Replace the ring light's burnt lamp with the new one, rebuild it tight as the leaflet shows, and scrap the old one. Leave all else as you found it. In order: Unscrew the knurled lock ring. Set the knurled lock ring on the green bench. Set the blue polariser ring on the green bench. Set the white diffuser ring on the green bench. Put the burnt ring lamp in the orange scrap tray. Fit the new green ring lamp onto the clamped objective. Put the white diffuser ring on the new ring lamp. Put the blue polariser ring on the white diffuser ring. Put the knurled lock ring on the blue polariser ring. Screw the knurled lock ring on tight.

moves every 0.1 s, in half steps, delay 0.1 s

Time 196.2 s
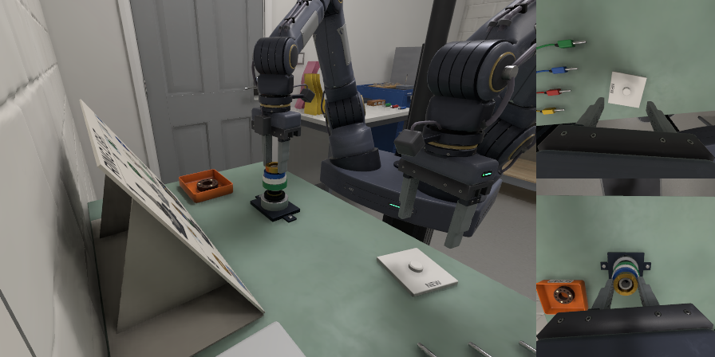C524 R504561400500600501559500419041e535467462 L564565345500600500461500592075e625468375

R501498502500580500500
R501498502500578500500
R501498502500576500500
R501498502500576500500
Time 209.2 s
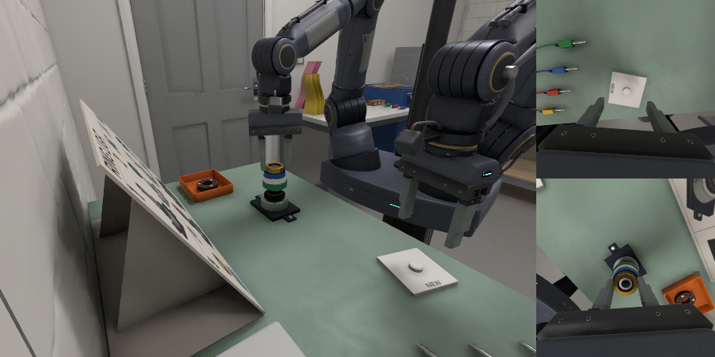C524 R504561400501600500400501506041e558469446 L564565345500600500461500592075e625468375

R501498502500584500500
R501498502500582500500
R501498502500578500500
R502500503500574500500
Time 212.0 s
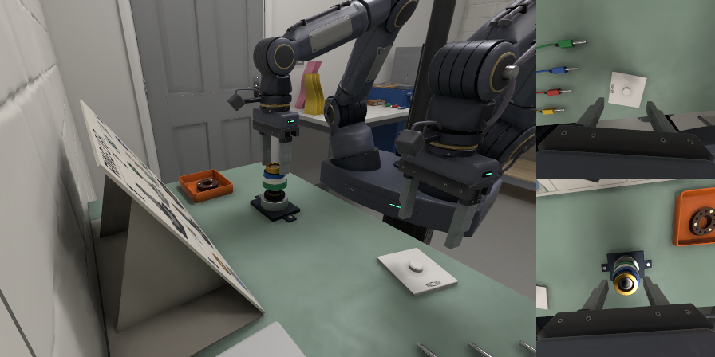C524 R504561400501600499444501583062e569475435 L564565345500600500461500592075e625468375

R499498503500442500500
R502498503498434501500
R502498503498434501500
R502498503500434500500
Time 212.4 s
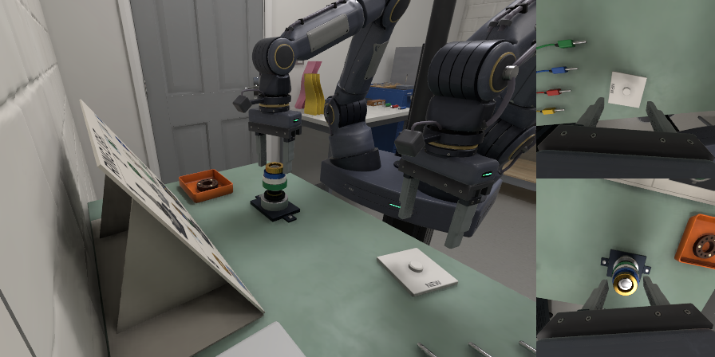C524 R504561400501600499419501559062e566473439 L564565345500600500461500592075e625468375

R500498500500436500500
R501500502500436500500
R501500502500436500500
R501500504500434500500
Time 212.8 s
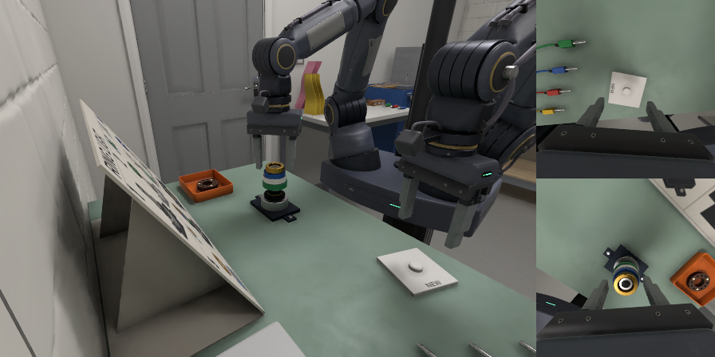C524 R505561400501600499401501517062e561470443 L564565345500600500461500592075e625468375

R499498503497436499500
R502498503499436498500
R501498502500434500500
R501498502500436500500
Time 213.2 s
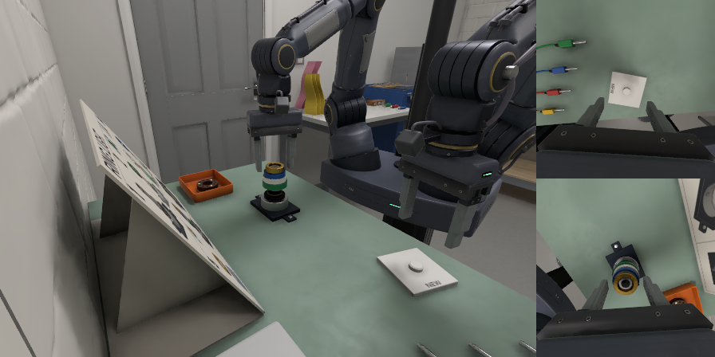C524 R504561400502600500405502470062e556468447 L564565345500600500461500592075e625468375

R501498502498436501500
R501500502500436500500
R501500502500434500500
R501498502500436500500
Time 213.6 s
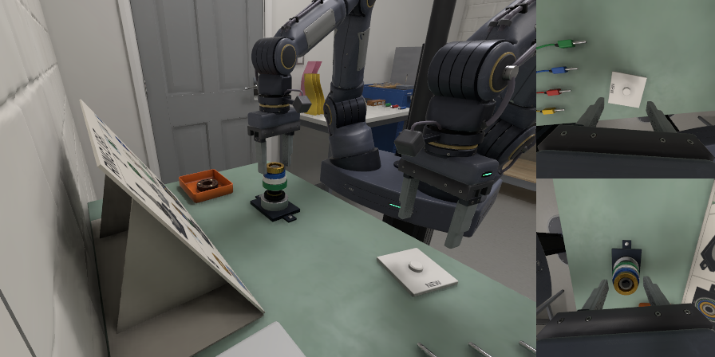C524 R505561400501600500428501431062e552467451 L564565345500600500461500592075e625468375

R499498503498436501500
R499498503498434501500
R501500502500434500500
R501498502500434500500
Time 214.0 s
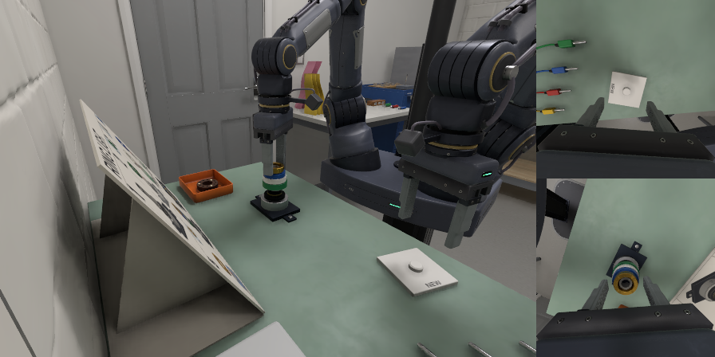C524 R504561400501600500473501404062e547466455 L564565345500600500461500592075e625468375

R502498503500436500500
R501498504500436500500
R501500502500434500500
R501500502500434500500
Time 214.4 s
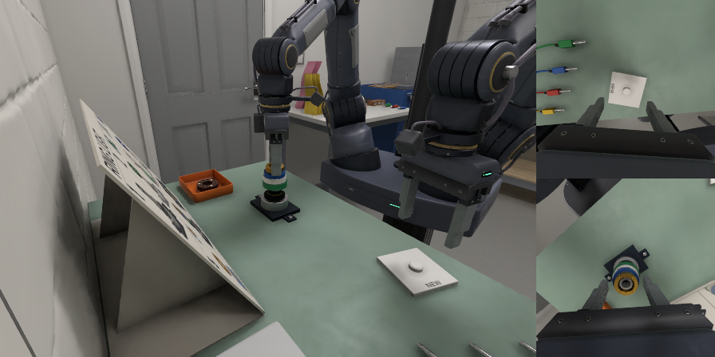C524 R504561400500600501518501402062e543466457 L564565345500600500461500592075e625468375

R501498502500436500500
R501498502500448500500
hold
hold
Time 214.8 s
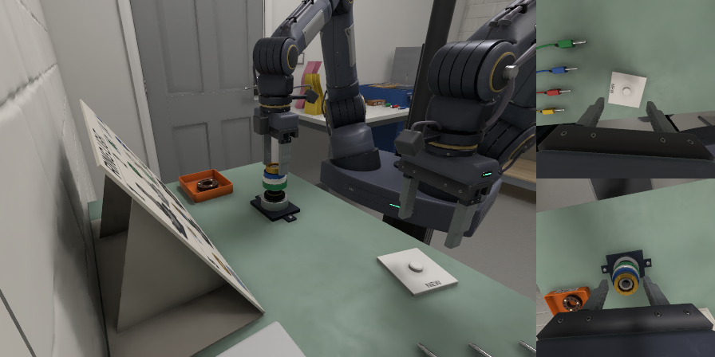C524 R504561400500600501553501415062e541466459 L564565345500600500461500592075e625468375

R501498502500500500500
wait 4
R501500502500500500495
hold
hold
hold
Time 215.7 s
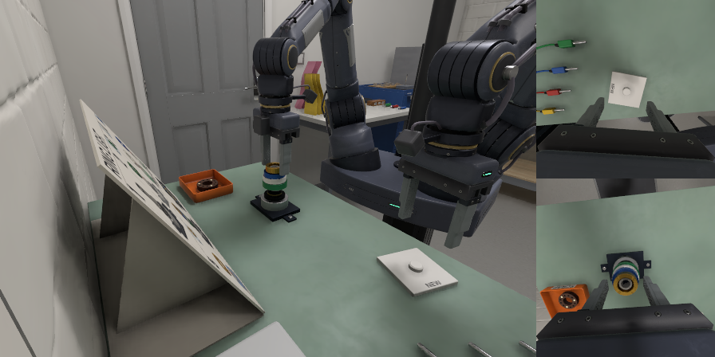C524 R504561400500600501556501417062e540466459 L564565345500600500461500592075e625468375

R499498503498500501495
hold
R502498503500500500495
hold
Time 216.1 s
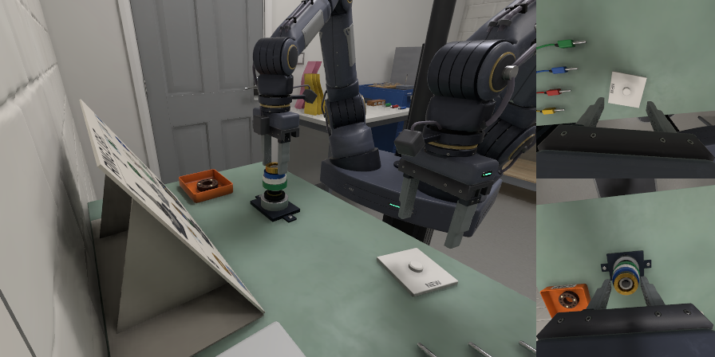C524 R504561400500600501556501417047e540466459 L564565345500600500461500592075e625468375

R501498502500500500495
hold
R499498503500500500495
hold
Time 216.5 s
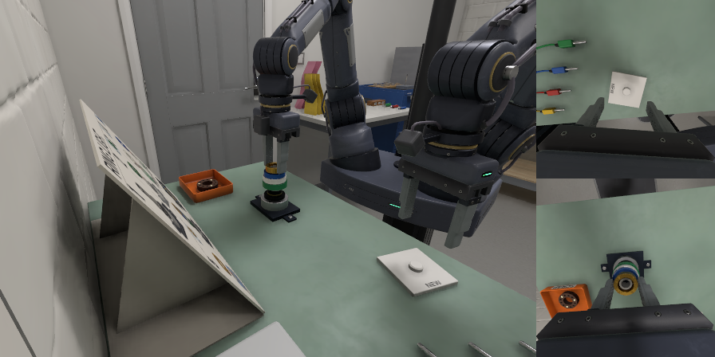C524 R505561400500600501556501417042e540466459 L564565345500600500461500592075e625468375

R499500503500500500495
hold
R501500502
hold
hold
hold
hold
hold
R501498502
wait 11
R501498502500518500500
R501498502500550500500
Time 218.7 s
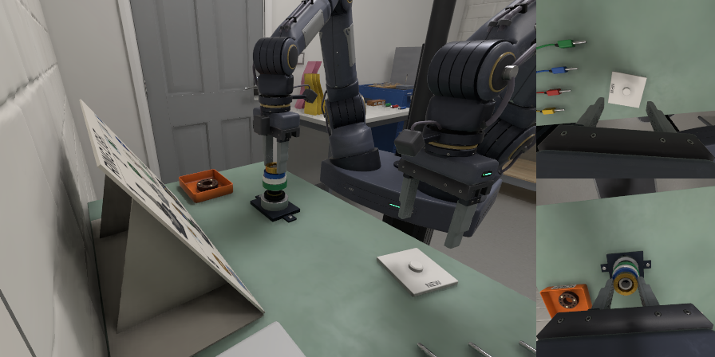C524 R505561400500600501556501417041e540466459 L564565345500600500461500592075e625468375

R501498502500574500500
R501498502500584500500
R501498502500586500500
R501498502500586500500
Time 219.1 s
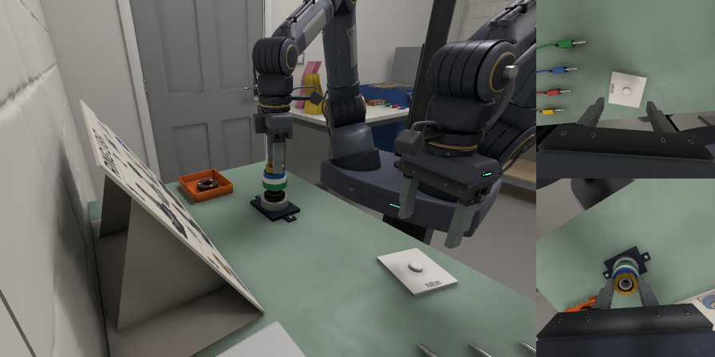C524 R505561400501600501515501401041e543466457 L564565345500600500461500592075e625468375

R501498502500586500500
R501498502500584500500
R501498502500584500500
R501498502502584499500
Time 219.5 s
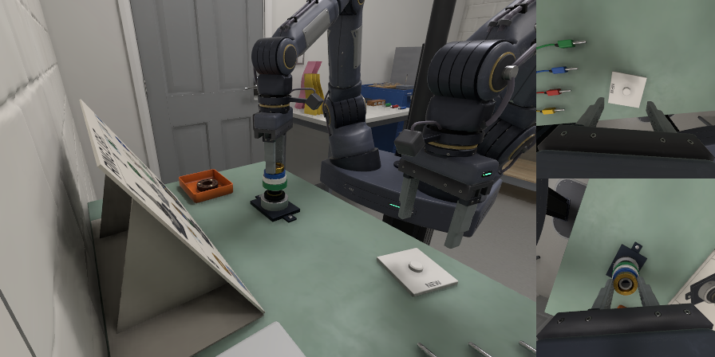C524 R505561400501600500456501410041e547466454 L564565345500600500461500592075e625468375

R501498502502584499500
R501498502502584499500
R501500502500584500500
R501500502500584500500
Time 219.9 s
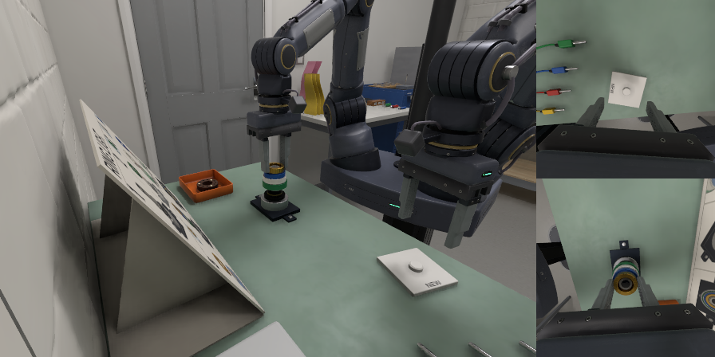C524 R504561400502600500410501457041e554467449 L564565345500600500461500592075e625468375

R501500502502582499500
R501500502502584499500
R501500502502586499500
R501498502500584500500
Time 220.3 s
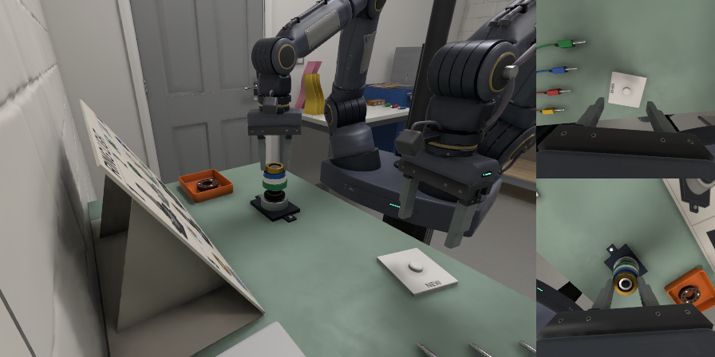C524 R504561400501600499400501508041e558469446 L564565345500600500461500592075e625468375

R502498503500582500500
R502498503500578500500
R502500503500576500500
R502500503500568500500
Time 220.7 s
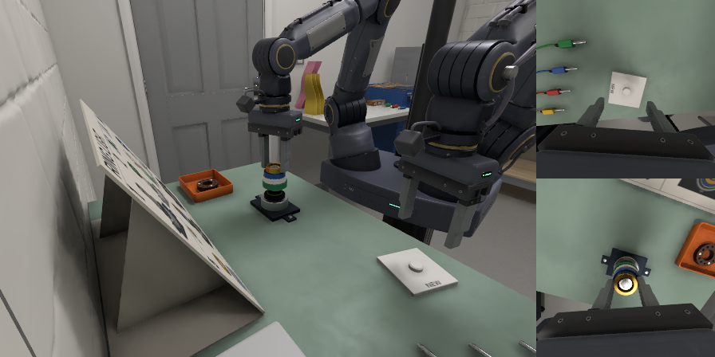C524 R504561400501600499421502561041e563471441 L564565345500600500461500592075e625468375

R501498502500544500500
hold
hold
R501498502500500500521
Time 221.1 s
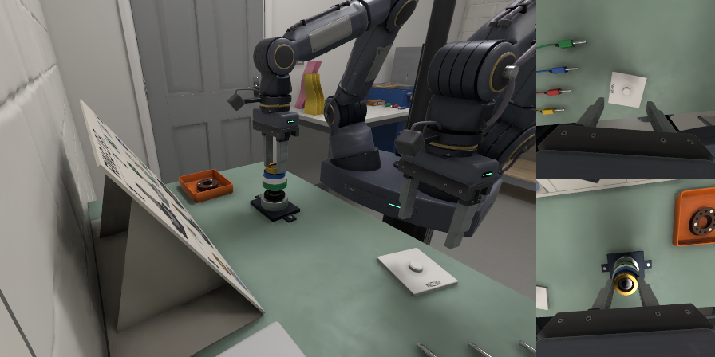C524 R504561400501600498445502583041e569475435 L564565345500600500461500592075e625468375

hold
hold
hold
hold
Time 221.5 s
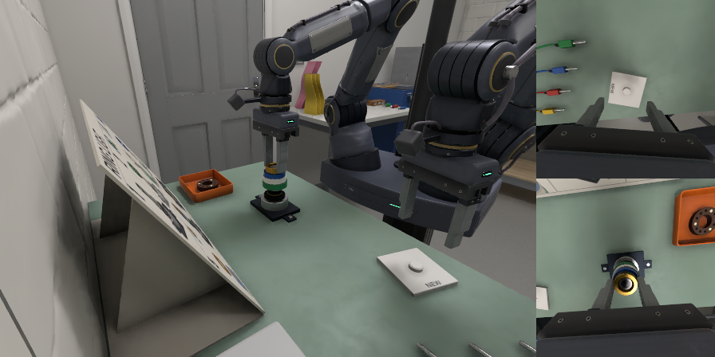C524 R504561400501600498445502583042e569475435 L564565345500600500461500592075e625468375

hold
hold
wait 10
R499500503500494500500
R499500503500472500500
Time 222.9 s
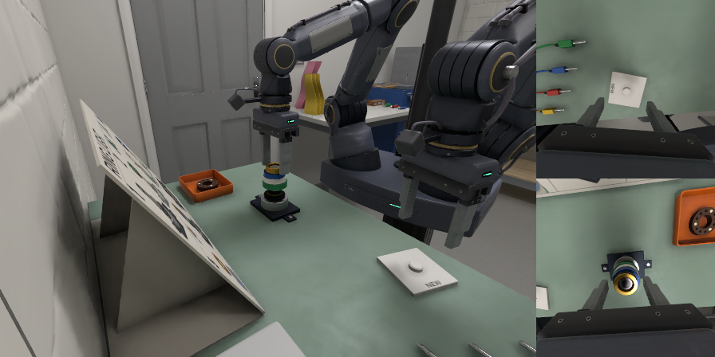C524 R504561400501600498445502583062e569475435 L564565345500600500461500592075e625468375

R499498503500448500500
R501498502498436501500
R502498503498434501500
R502500503500436500500
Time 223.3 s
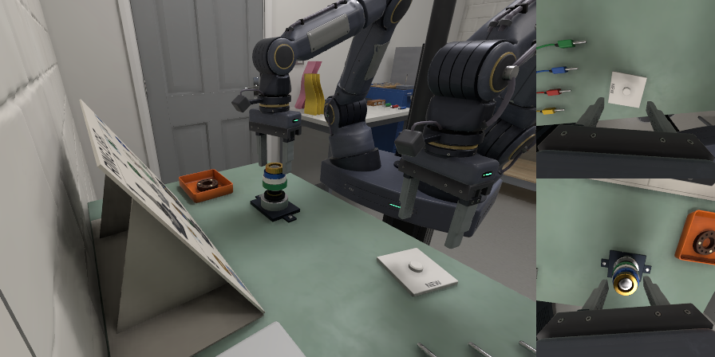C524 R504561400501600498419502558062e565472439 L564565345500600500461500592075e625468375

R501498502500434500500
R501498502500434500500
R502498503500436500500
R502498503500434500500
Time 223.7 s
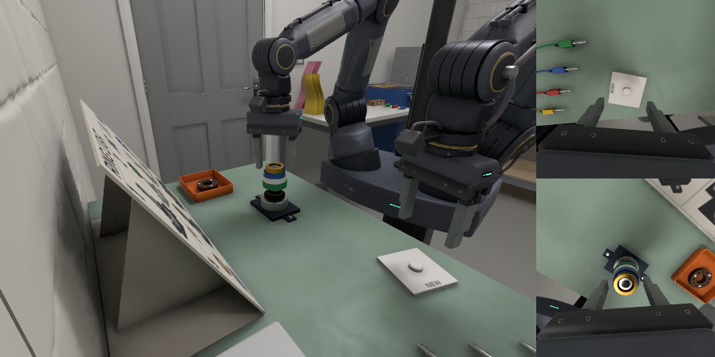C524 R505561400501600499402502522062e562470443 L564565345500600500461500592075e625468375

R499498503500436500500
R501500502497436499500
R501500502497436499500
R501498502500434500500
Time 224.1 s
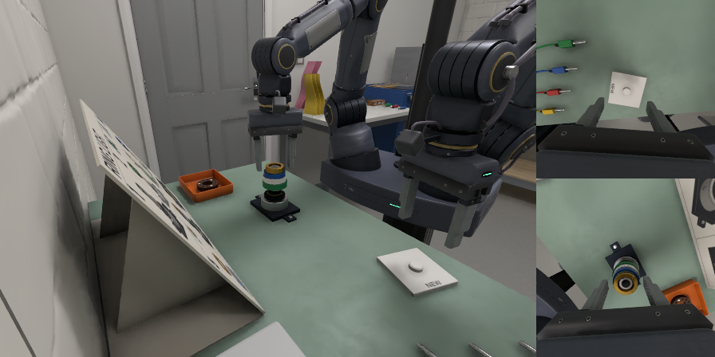C524 R505561400502600499403502476062e557468447 L564565345500600500461500592075e625468375

R499498503500436500500
R501500502500434500500
R501500502500434500500
R501498502500434500500
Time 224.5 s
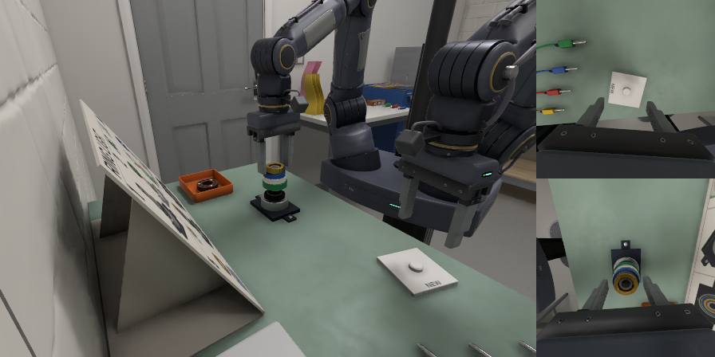C524 R505561400502600500424502435062e552467450 L564565345500600500461500592075e625468375

R501498502500436500500
R501498502498434501500
R501498502498434501500
R499498503500436500500
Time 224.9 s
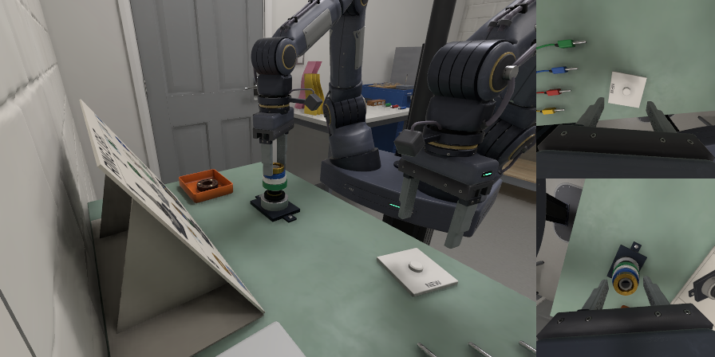C524 R505561400501600501462501407062e548466453 L564565345500600500461500592075e625468375

R499498503500434500500
R501500502500436500500
R501500502500436500500
R501498502500436500500
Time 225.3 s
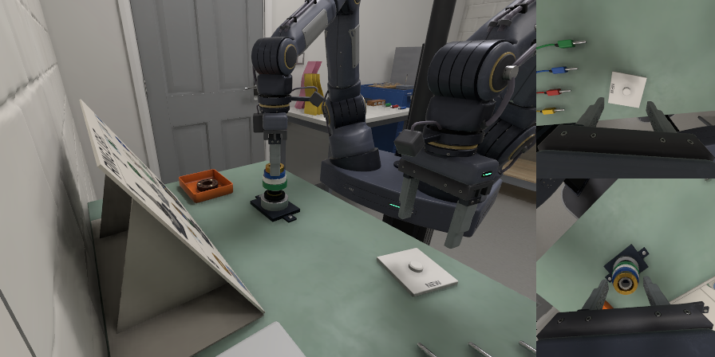C524 R505561400501600501513501401062e543466456 L564565345500600500461500592075e625468375

R501498502500434500500
R501498504500440500500
R501500504500462500500
hold
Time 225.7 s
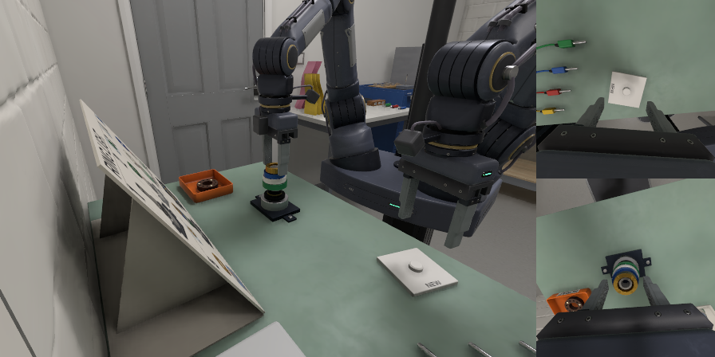C524 R504561400500600502550501414062e541466458 L564565345500600500461500592075e625468375

hold
hold
R501498502
hold
hold
R501498502500500500495
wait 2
